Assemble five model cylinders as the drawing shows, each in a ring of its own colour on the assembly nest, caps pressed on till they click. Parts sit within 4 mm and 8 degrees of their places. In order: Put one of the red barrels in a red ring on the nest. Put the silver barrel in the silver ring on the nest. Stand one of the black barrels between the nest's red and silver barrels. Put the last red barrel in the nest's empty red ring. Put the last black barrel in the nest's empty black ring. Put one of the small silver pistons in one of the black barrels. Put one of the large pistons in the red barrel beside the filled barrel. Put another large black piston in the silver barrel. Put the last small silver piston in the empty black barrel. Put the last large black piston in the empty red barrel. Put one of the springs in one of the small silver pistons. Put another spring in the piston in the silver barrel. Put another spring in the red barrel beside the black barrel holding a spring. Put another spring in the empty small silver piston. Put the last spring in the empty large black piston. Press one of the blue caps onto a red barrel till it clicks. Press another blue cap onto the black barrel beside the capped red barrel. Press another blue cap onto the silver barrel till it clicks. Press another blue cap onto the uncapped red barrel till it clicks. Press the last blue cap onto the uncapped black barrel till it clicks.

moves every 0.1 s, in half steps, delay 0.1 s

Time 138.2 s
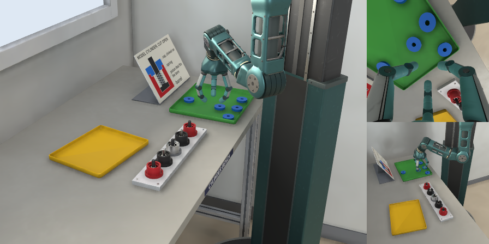C526 R526672642499600499491499400049t500467652i528516652m472516652e556627567

R524530549501516499500
R516526532501510499500
R507516516
hold
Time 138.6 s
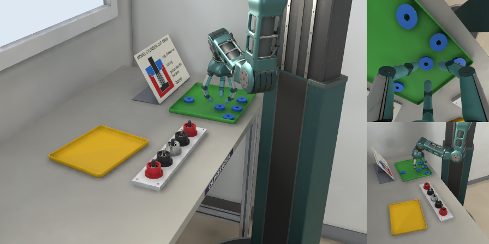C526 R532678653500600499479499402049t500467652i528516652m472516652e552627575

hold
hold
R500518500
R500534500
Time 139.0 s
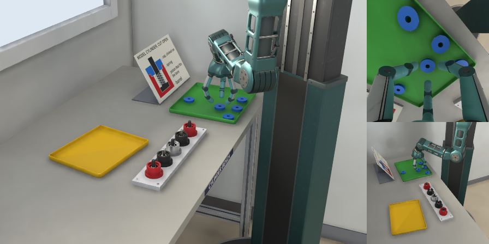C526 R532678653500600500479500402049t500467652i528516652m472516652e552627575

R500536500
R500526500
R500514500
hold
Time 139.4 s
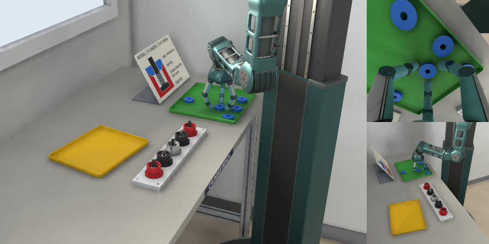C526 R532685653500600499479499402049t500467652i528516652m472516652e552627575

hold
hold
R500502500t500505500i496498500m504498500
hold
hold
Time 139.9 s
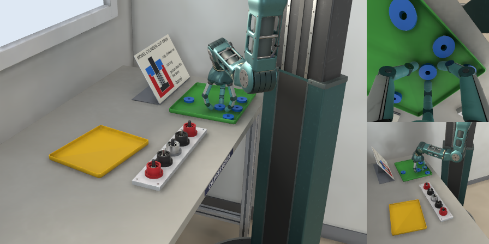C526 R532685653500600500479500402046t500470652i527516652m473516652e552627575

Rt500505500i496498500m504498500
Ri496498500m504498500
Rt500504500i496498500m504498500
Rt500501500i499500500m501500500
